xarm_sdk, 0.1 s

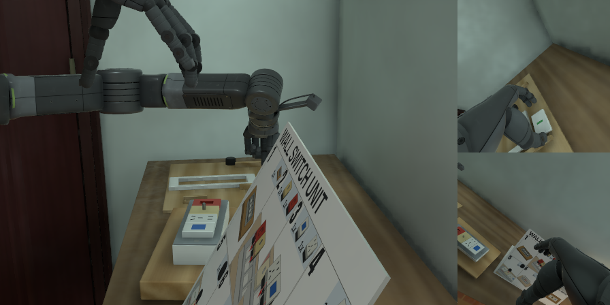R 435 -164 333, 0 0 -100, 100 0 0, 96, tips 15 -12 123, 21 106 124, 4 106 125, -13 107 122, -28 104 102. L 648 429 33, 0 0 -100, -5 -100 0, 63, tips 15 -7 124, 23 -85 125, 6 -84 125, -10 -40 66, -21 -39 59. Base. Camera 508 -849 422, 4 97 -26, 100 -5 -3
right.set_servo_cartesian([434.7, -163.9, 332.8, -179.8, 0.0, 90.0])
right.set_gripper_position(850)
right.move_thumb(15.0, -12.0, 123.1)
right.move_index(21.1, 105.7, 124.2)
right.move_middle(4.0, 106.2, 125.3)
right.move_ring(-12.5, 106.7, 121.6)
right.move_little(-28.2, 104.4, 102.2)
left.set_servo_cartesian([648.2, 429.2, 33.5, 179.7, 0.0, -3.0])
left.set_gripper_position(556)
left.move_thumb(15.0, -6.7, 124.1)
left.move_index(23.3, -84.7, 125.3)
left.move_middle(5.9, -84.2, 124.9)
left.move_ring(-10.3, -40.0, 65.9)
left.move_little(-21.0, -39.0, 59.3)
base.move(0.0, 0.0, 0.0)

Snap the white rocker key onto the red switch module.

right.set_servo_cartesian([434.7, -163.7, 332.9, -179.9, 0.1, 90.0])
left.set_servo_cartesian([648.7, 440.7, 30.4, 179.9, 0.0, -3.0])
left.set_gripper_position(532)
left.move_thumb(14.6, -9.9, 124.2)
left.move_index(23.3, -84.9, 125.3)
left.move_middle(6.7, -84.8, 125.8)
left.move_ring(-10.4, -40.0, 66.1)
left.move_little(-21.0, -39.7, 58.6)
